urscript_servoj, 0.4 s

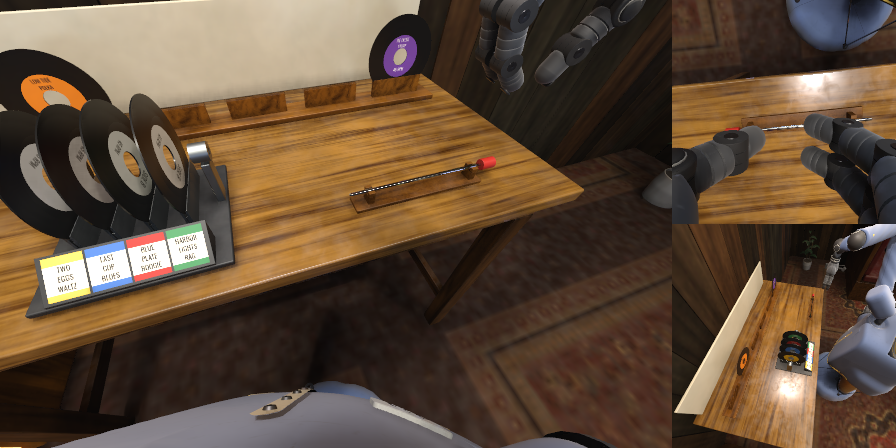R joints 161 38 -113 126 -76 57 67, 468 -159 1013, 0 3 -100, -30 95 3, 31, tips 0 -27 177, 15 26 178, -15 26 178. Torso joints 305. Base. Head 8 50. Camera 129 7 1116, 64 9 -77, 14 -99 0
servoj([2.8094, 0.6678, -1.9803, 2.1959, -1.3264, 0.9939, 1.1636])
rq_move(203)
set_thumb([0.000, -0.027, 0.177])
set_index([0.015, 0.026, 0.178])
set_middle([-0.015, 0.026, 0.178])
set_torso([0.305])
set_base([0.000, 0.000, 0.0000])
set_head([0.1410, 0.8711])

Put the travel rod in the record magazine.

servoj([2.8044, 0.6693, -2.0353, 2.1883, -1.3230, 0.9584, 0.8248])
rq_move(199)
set_thumb([0.000, -0.029, 0.177])
set_index([0.015, 0.027, 0.179])
set_middle([-0.015, 0.027, 0.178])
set_base([0.000, 0.000, -0.0004])
